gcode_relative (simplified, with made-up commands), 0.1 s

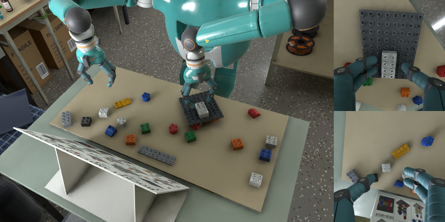R 508 -234 158, 0 0 -100, -27 96 0, 54, tips 0 -36 146, 12 35 146, -12 35 146. L 417 103 79, 9 13 -99, -57 82 6, 46, tips 0 32 145, 12 -31 146, -12 -31 147. Base. Camera 1056 305 784, -59 -31 -75, -38 92 -8

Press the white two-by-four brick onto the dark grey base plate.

T1 G91 G1 X0.0 Y0.0 Z0.0 A0.0 B0.0 C0.0 S54.2
T2 G91 G1 X0.4 Y0.6 Z-3.0 A0.0 B0.0 C0.0 S44.1
T2 M100 (thumb) 0.0 -2.1 0.0
T2 M100 (index) 0.0 2.0 -0.2
T2 M100 (middle) 0.0 1.9 -0.1
